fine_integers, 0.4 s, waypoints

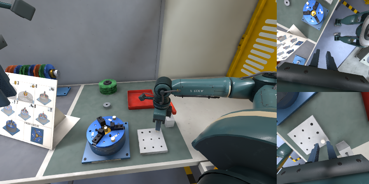R 357 -363 60, 0 0 -100, 63 -77 0, 25. L 398 31 380, 0 0 -100, -96 27 0, 22. Base. Head -37 34. Camera 100 -53 516, 66 -50 -57, -60 -80 0
35726,-36336,6034,-29558,-10589,12,2472,39831,3125,37957,-19007,24982,-27,2188,0,0,0,-6478,6019

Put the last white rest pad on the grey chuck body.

35923,-36226,3564,-29561,-10591,-13,2472,39863,3108,37931,-19009,24982,-25,2188,14,-20,1,-6474,6020
